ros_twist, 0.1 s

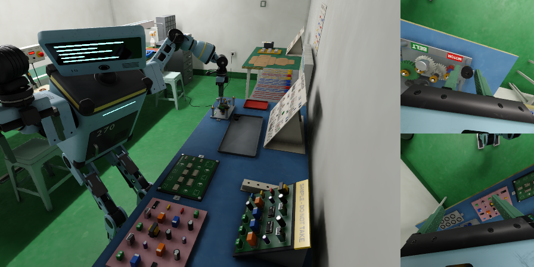R 378 -395 345, 0 0 -100, 0 100 0, 110. L 237 727 88, 0 -1 -100, -33 94 -1, 35. Base. Camera 1027 -575 682, -51 69 -51, 81 59 -2

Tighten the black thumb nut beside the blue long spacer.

right_twist: {linear: {x: 0.000, y: 0.000, z: 0.000}, angular: {x: 0.00, y: 0.00, z: 0.00}}
right_gripper: {position: 0.110}
left_twist: {linear: {x: -0.002, y: 0.003, z: -0.002}, angular: {x: -0.01, y: 0.01, z: -0.75}}
left_gripper: {position: 0.019}
cmd_vel: {linear: {x: 0.000, y: 0.000}, angular: {z: 0.00}}
